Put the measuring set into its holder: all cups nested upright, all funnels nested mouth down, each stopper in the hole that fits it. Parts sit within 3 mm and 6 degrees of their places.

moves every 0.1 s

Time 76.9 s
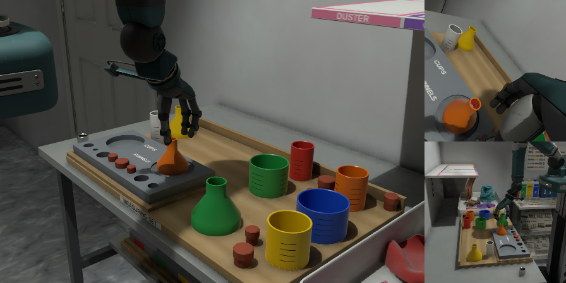C522 R488584468499600500555501583048t515516624i521578625m504578625e469443434

R539499497500508499500
R540498497500508499500
R539498496500507499500
R537498496500507499500
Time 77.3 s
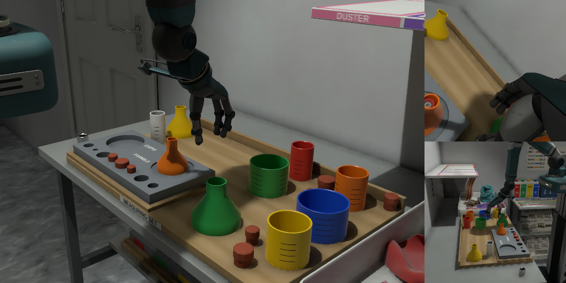C522 R505583467499600500564500577048t515516624i521578625m504578625e476444429

R537499496500507500500
R538501497500507500500
R538502497500506499500
R538503497500506499500
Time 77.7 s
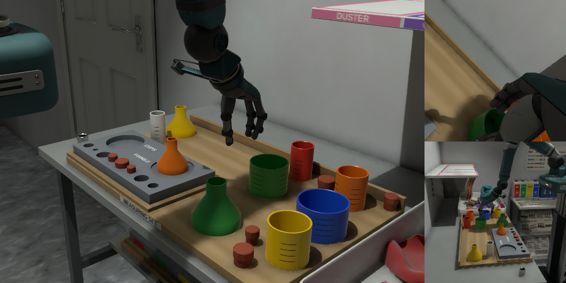C522 R521584467500600500571500570048t515516624i521578625m504578625e482446426

R538504497500506500500
R537505497500506500500
R537506496500505499500
R537507494500505499500
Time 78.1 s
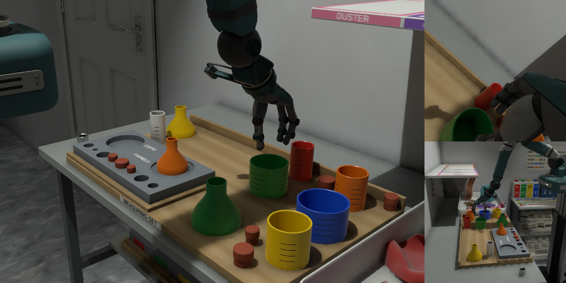C522 R537586466499600500577501564048t515516624i521578625m504578625e489451423

R537505495500505499500
R537504497500505499500
R536505497500505500500
R536506497500504500500
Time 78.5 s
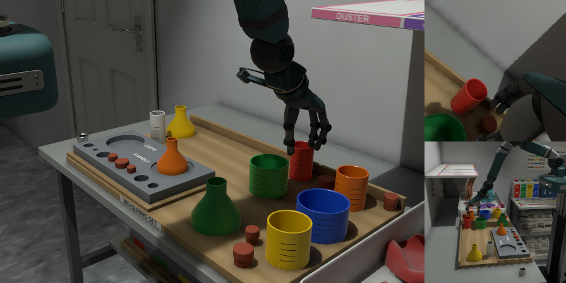C522 R550588465499600500581501559048t515516624i521578625m504578625e495458421

R535511497500504499500
R531518498500503499500
R520525499500502499500
R510529500
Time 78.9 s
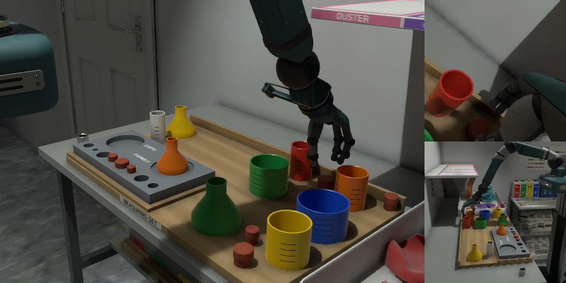C522 R563596465499600500583501555048t515516624i521578625m504578625e500469420

R503527500
R501521500
R500515500
R499511500
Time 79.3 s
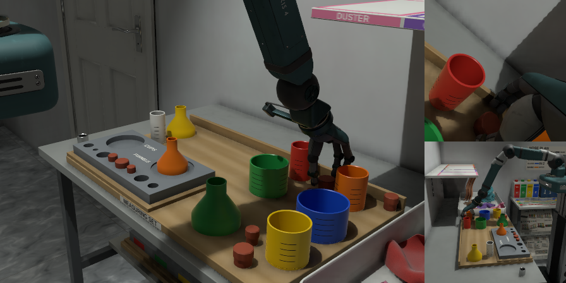C522 R564605465500600500584500555048t515516624i521578625m504578625e502477421

R499506500
hold
hold
R500499499t500506500i500495500m500495500
R500499499500501500500
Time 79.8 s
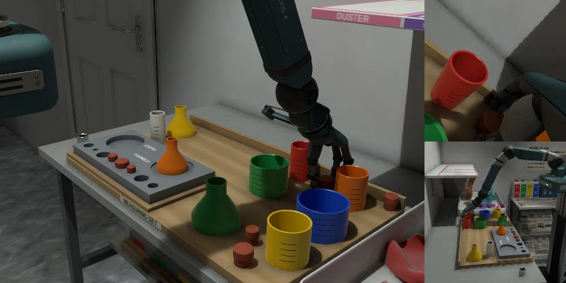C522 R564607465500600500584500555043t516518624i521576625m504576625e503479421

Rt500506500i500495500m500495500
Rt500504500i500495500m500495500
R500500500500500500500t500504500i500495500m500495500
Rt499504500i500495500m500495500
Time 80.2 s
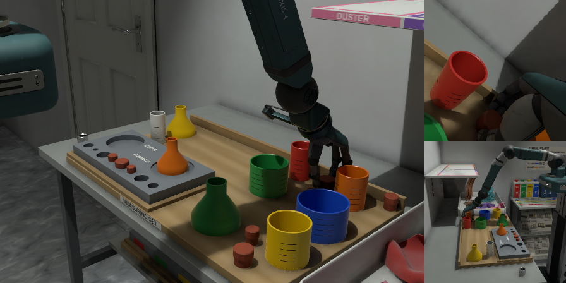C522 R564607465500600500584500554033t516523625i521570625m504571626e503479421

Rt499499500i500495500m500500499
Rt500501500i500499500m500498500
Rt500506499i500498499m500497499
Rt501511498i500496499m500496499
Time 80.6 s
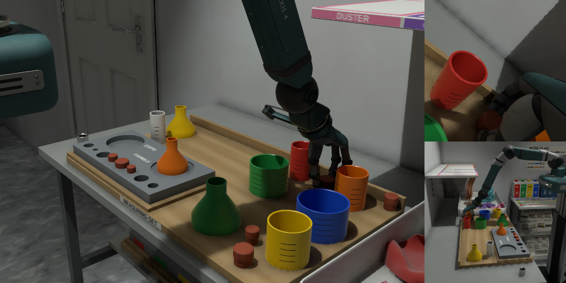C522 R564607465500600500584500554032t515523625i521568625m504570626e503479421

Rt501509498i500496499m500497499
Rt501509498m500496499
R501499500i499496499
R501494500
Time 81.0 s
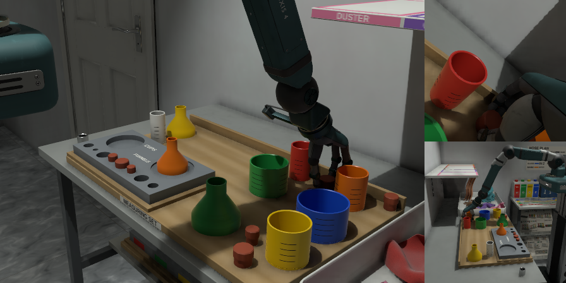C522 R564606465500600500584500554031t516524624i521568625m504570626e503479421

R501488500
R500480499
R498475499
R496470499
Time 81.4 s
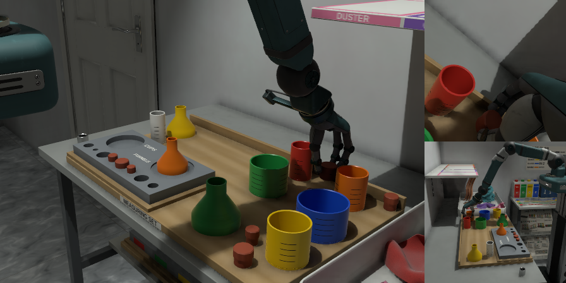C522 R564597464500600500584500554031t516524624i521568625m504570626e501471420

R491468498500499500500
R481471496
R472476496500498501500t500508499i500495499
R468480498499497501500t500509498i500494499m501495499
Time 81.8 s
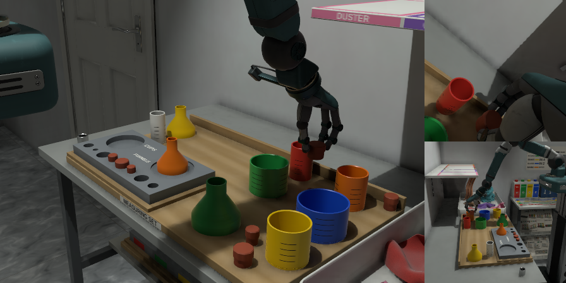C522 R554585463500600500583500556031t516524624i521568625m504570626e497458419

R467484501499496500500t500511498
R466489506500495500500
R464494510500494501500m500495498
R464497512500494501500t500509498
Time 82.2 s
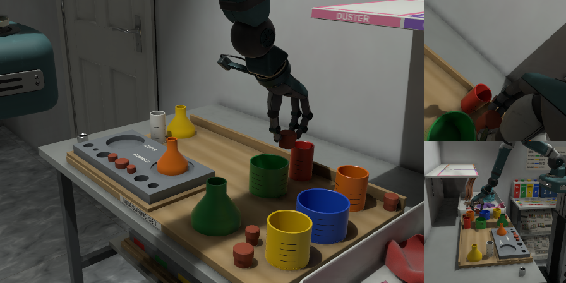C522 R539581465500600500578500563030t516524624i521568625m504570626e490449420

R464499512500494501500t500508499i500496499m500496499
R463499511500493500500m500496499
R462498510500493500500
R463498510500493501500t500508498
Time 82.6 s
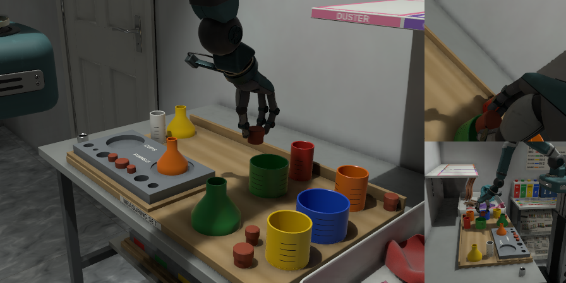C522 R524580469500600500571500570031t515523625i521568625m504570626e484445424

R464498511500493501500
R464498512500492500500
R463498512500492500500
R463499512500492501500
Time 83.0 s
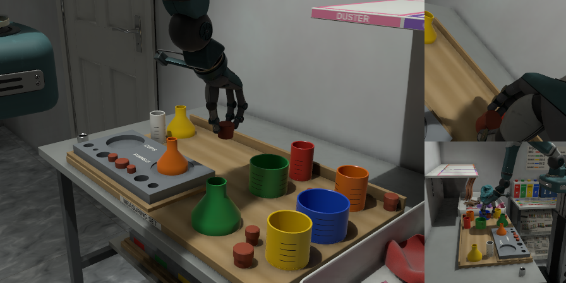C522 R508579473501600500563500578031t515523624i521568625m504570626e477443428

R463500513500492501500
R462499513500492500500
R461498513500491500500
R462499513500491501500
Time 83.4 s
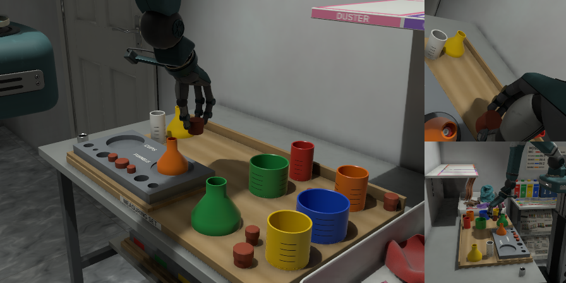C522 R492579478500600500552500585031t515523624i521568625m504570626e469441432

R462500513500491501500
R463502513500491500500
R463503513500491500500
R463505511500491501500
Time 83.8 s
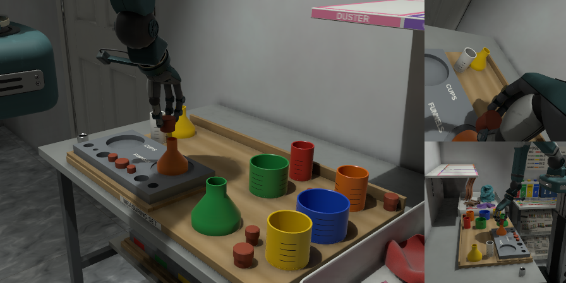C522 R477580483500600500540500592031t515523624i521568625m504570626e461441437

R463507510500491500500
R463508510500491500500
R463509511500491501500
R462509511500491501500
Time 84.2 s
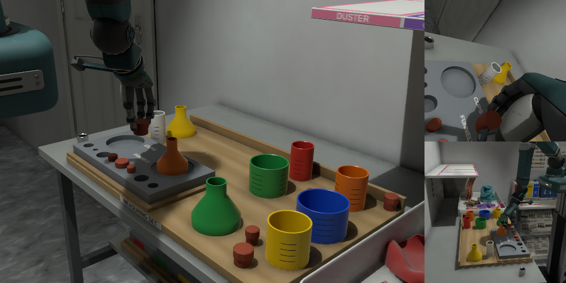C522 R461584487500600499527501596031t515523624i521568625m504570626e453444442

R462508511501491501500
R464509511501491500500
R465510510500491500500
R468513509500493501500
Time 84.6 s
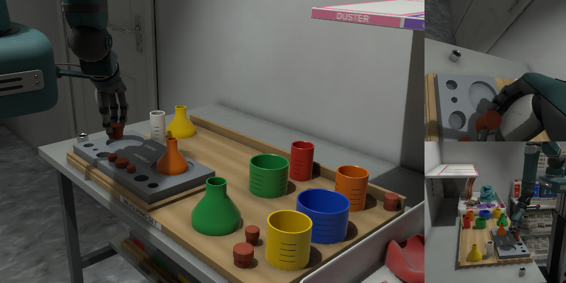C522 R446588491500600500514500599031t515523624i521568625m504570626e444448447

R473516508500494501500
R483518505500496500500
R491519502
R496517500
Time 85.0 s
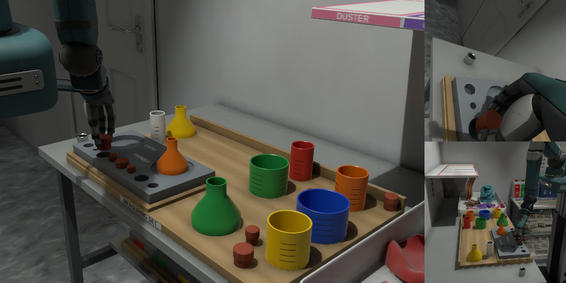C522 R440595493500600499509501600031t515523624i521568625m504570626e439455451

R499512500
R500506499
hold
hold
R500500500
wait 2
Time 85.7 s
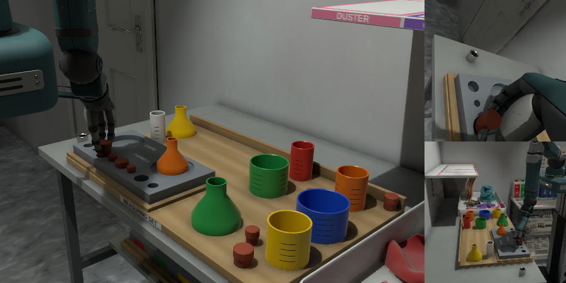C522 R440599493500600500509500600031t515523624i521568625m504570626e439458453

R500501500
R500502500
R499502500500500500500
R499502500
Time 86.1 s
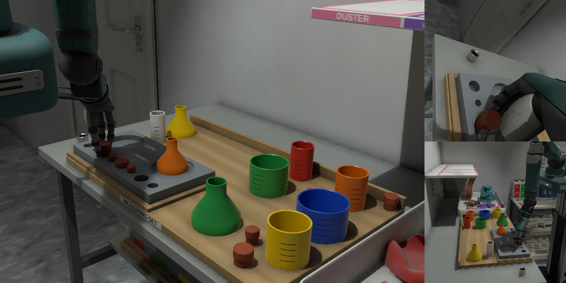C522 R440599493500600500509500600031t515523624i521568625m504570626e439459453

R500503500
R500503500
R500503500
R500504500
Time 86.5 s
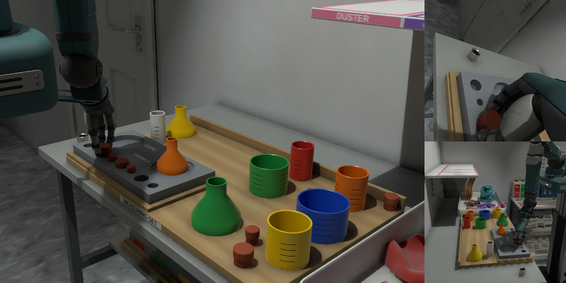C522 R440601493500600500509500600031t515523624i521568625m504570626e439460454

R500504500
R500503500
R500503499
hold
